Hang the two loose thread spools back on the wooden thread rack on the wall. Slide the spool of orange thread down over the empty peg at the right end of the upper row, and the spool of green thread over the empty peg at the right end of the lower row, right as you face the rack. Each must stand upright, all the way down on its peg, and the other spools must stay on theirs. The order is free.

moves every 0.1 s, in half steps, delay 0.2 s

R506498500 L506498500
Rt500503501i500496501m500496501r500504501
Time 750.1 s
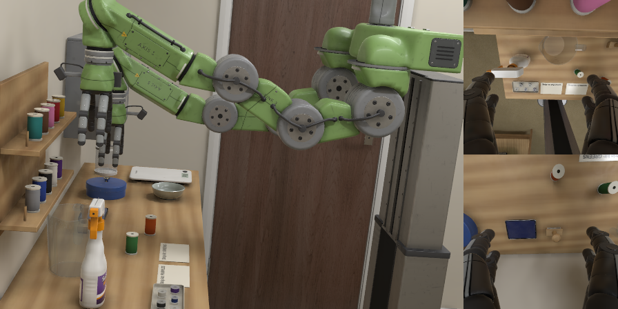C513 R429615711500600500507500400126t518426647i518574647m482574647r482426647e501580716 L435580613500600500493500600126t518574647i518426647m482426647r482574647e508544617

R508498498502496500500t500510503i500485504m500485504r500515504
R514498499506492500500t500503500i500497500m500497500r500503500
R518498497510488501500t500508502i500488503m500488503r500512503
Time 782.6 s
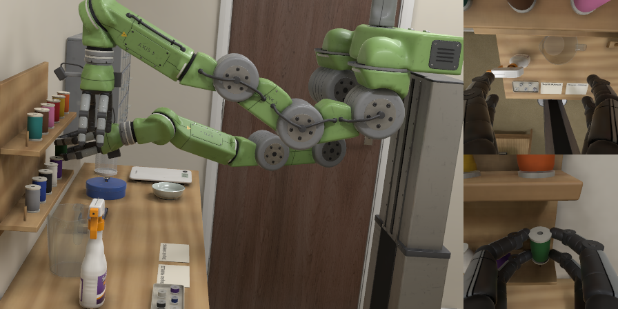C513 R405603670404529494494499600024t519480646i518520647m482519646r482479645e535600703 L435580612500600500493500600126t518574647i518426647m482426647r482574647e508544617

hold
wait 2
R504502500
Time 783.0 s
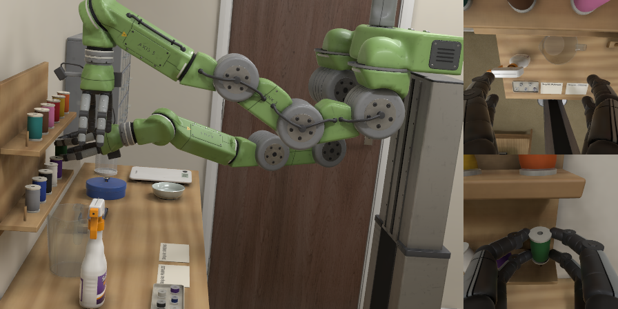C513 R405603670404529494494499600024t519480646i518520647m482519646r482479645e535600703 L435580612500600500493500600126t518574647i518426647m482426647r482574647e508544617

R504504500
R504506502
R502504502
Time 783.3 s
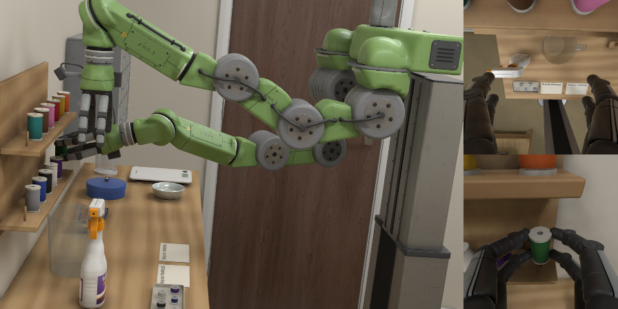C513 R405603670404529494494499600024t519480646i518520647m482519646r482479645e535600703 L435580612500600500493500600126t518574647i518426647m482426647r482574647e508544617

R502504502
hold
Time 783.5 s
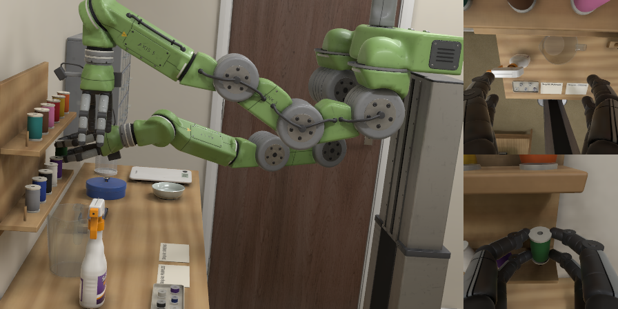C513 R405604670404529494494499600024t519480646i518520647m482519646r482479645e535601703 L435580612500600500493500600126t518574647i518426647m482426647r482574647e508544617

R504502500
hold
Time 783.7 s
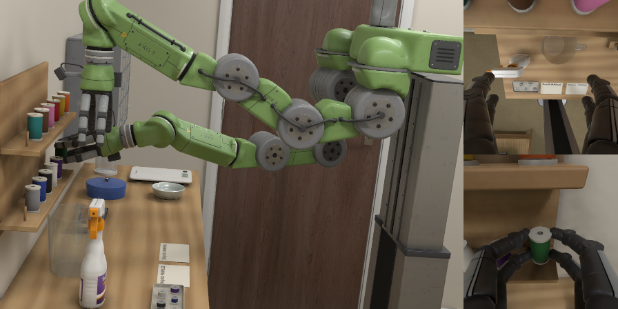C513 R405605670404529494494499600024t519480646i518520647m482519646r482479645e535601703 L435580612500600500493500600126t518574647i518426647m482426647r482574647e508544617

hold
hold
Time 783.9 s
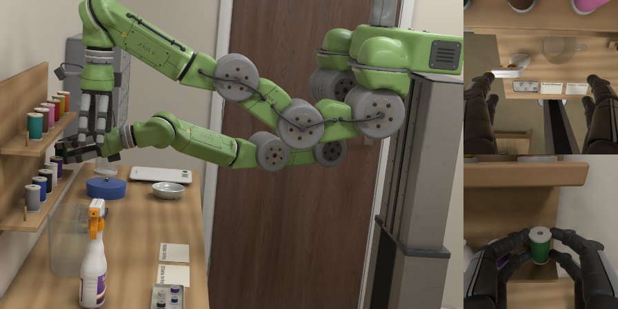C513 R405605670404529494494499600024t519480646i518520647m482519646r482479645e535601703 L435580612500600500493500600126t518574647i518426647m482426647r482574647e508544617

R502500502
R502502502
R502506500
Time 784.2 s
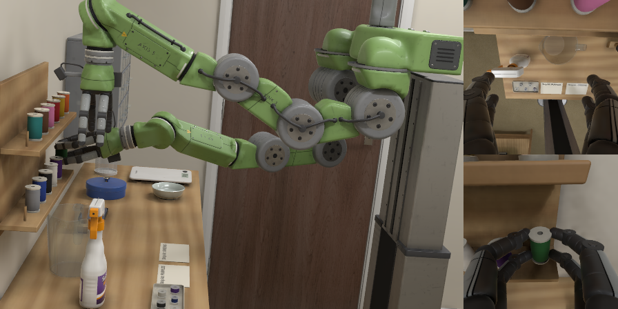C513 R405605670404529494494499600024t518480646i518520647m482519646r482479645e535601703 L435580612500600500493500600126t518574647i518426647m482426647r482574647e508544617

R502508500
R502510502
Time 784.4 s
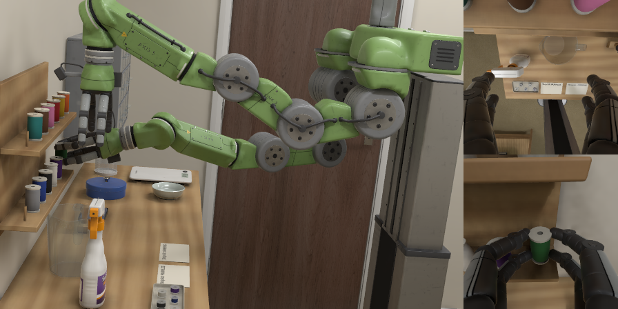C513 R405606670404529494494499600024t519480646i518520647m482519646r482479645e535601703 L435580612500600500493500600126t518574647i518426647m482426647r482574647e508544617

R502510502
R504510502
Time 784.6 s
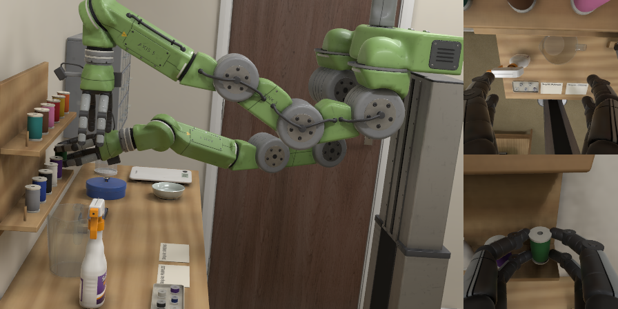C513 R405607670404529494494499600024t519480646i518520647m482519646r482479645e535602703 L435580612500600500493500600126t518574647i518426647m482426647r482574647e508544617

R504508500
R504506500
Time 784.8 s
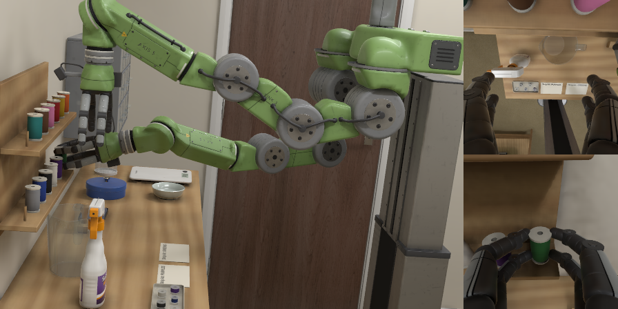C513 R405608670404529494494499600024t519480646i518520647m482519646r482479645e535602703 L435580612500600500493500600126t518574647i518426647m482426647r482574647e508544617

R502504500t500508498i500488496r500511497
hold
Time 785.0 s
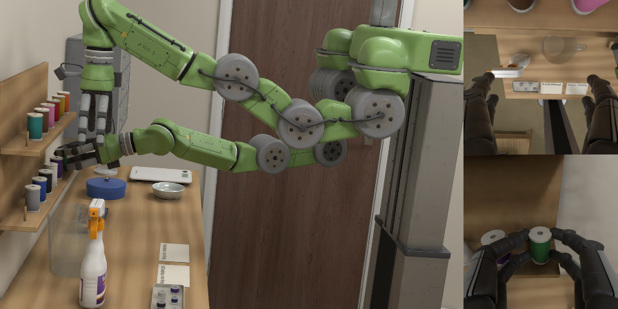C513 R405610670404529494494499600024t519480646i518520647m482519646r482479645e536603703 L435580612500600500493500600126t518574647i518426647m482426647r482574647e508544617

hold
R504498502
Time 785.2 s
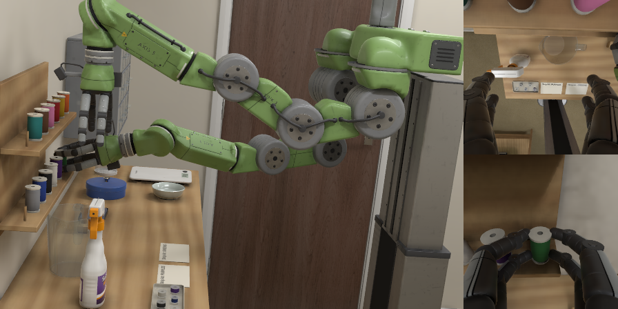C513 R405610670404529494494499600024t519479646i518520647m482519646r482479645e536603703 L435580612500600500493500600126t518574647i518426647m482426647r482574647e508544617

hold
hold
hold
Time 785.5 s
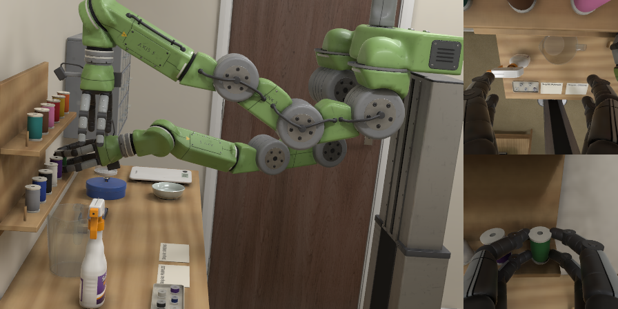C513 R405610670404529494494499600024t519479646i518520647m482519646r482479646e536603703 L435580612500600500493500600126t518574647i518426647m482426647r482574647e508544617

Rt500504499i500494498m500494498r500506498
Rt500500499i500499500m500499500r500501500
Rt500499500i500501500m500501500r500499500
Rt500499500i500502500m500502500r500498500
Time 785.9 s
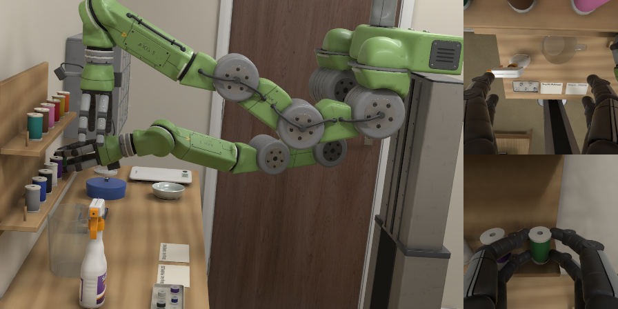C513 R405610670404529494494499600025t519479647i518520647m482519646r482479646e536603703 L435580612500600500493500600126t518574647i518426647m482426647r482574647e508544617

Rt500498500i500502500m500502500r500498500
Rt500497500i500503500m500503500r500497500
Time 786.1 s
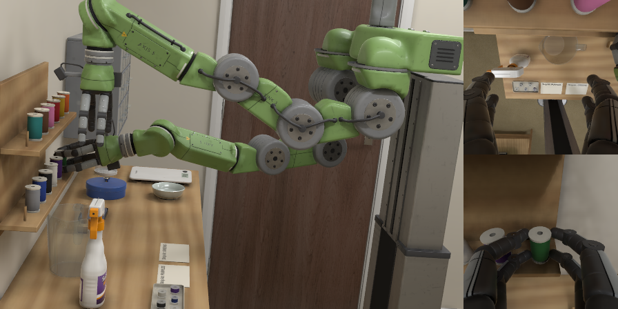C513 R405610670404529494494499600027t519478646i518521647m482520647r482478646e536603703 L435580612500600500493500600126t518574647i518426647m482426647r482574647e508544617

Rt500494500i500507500m500508500r500494500
Rr500495500
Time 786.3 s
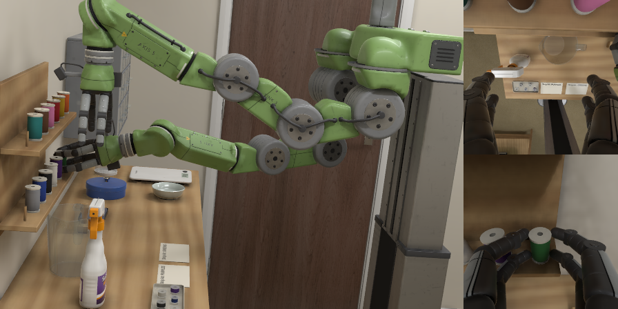C513 R405610670404529494494499600030t519477646i518522647m482521647r482476646e536603703 L435580612500600500493500600126t518574647i518426647m482426647r482574647e508544617

hold
hold
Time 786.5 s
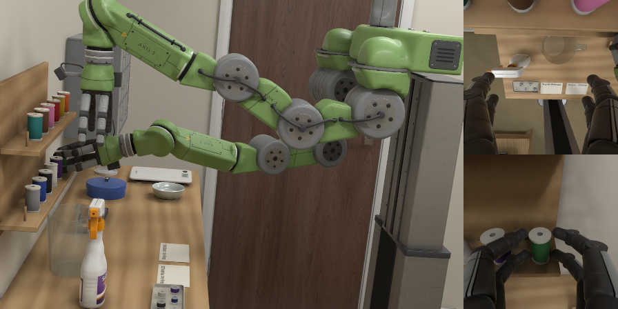C513 R405610670404529494494499600037t519473647i518526647m482525647r482473646e536603703 L435580612500600500493500600126t518574647i518426647m482426647r482574647e508544617

hold
R506498502r500500501
R510498503
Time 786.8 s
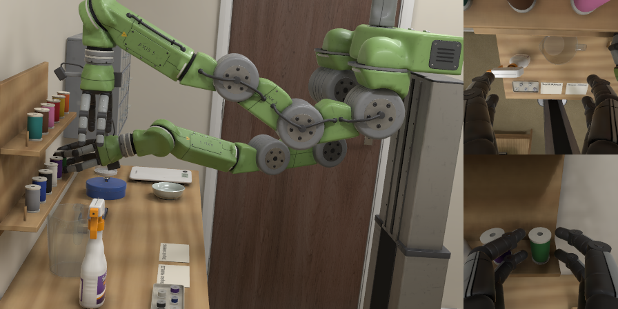C513 R405610670404529494494499600041t519471647i518529647m482529647r482471646e536603703 L435580612500600500493500600126t518574647i518426647m482426647r482574647e508544617

R516496501
R522496501
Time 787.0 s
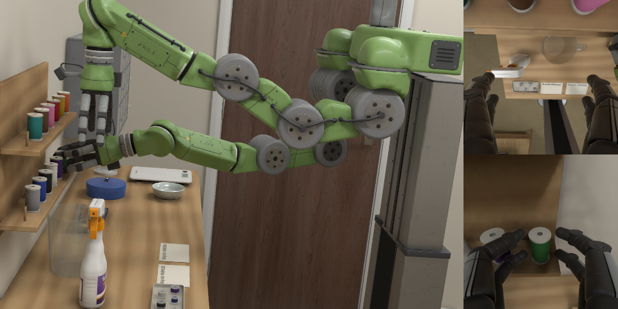C513 R405610670404529494494499600042t519471647i518529647m482529647r482471646e536603703 L435580612500600500493500600126t518574647i518426647m482426647r482574647e508544617

R528498504
R534498504
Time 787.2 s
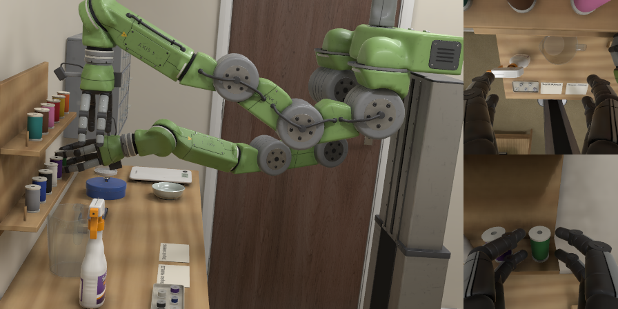C513 R407610670404529494494499600042t519471647i518529647m482529647r482471647e537604704 L435580612500600500493500600126t518574647i518426647m482426647r482574647e508544617

R538496504
R544496506t500495500i500505500m500505500r500495500
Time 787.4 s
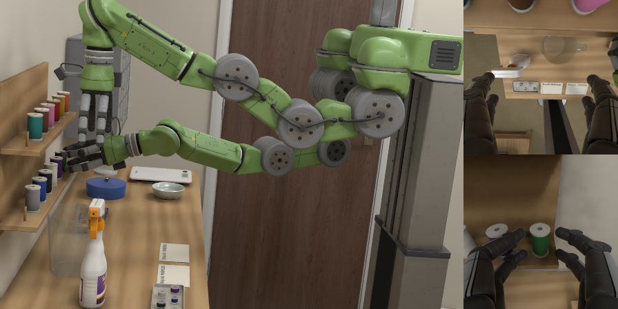C513 R409610670404529494494499600042t519471647i518529647m482529647r482471647e540604704 L435580612500600500493500600126t518574647i518426647m482426647r482574647e508544617

R552496509t500489500i500511500m500511500r500489500
R556496509t500484500i500516500m500516500r500484500
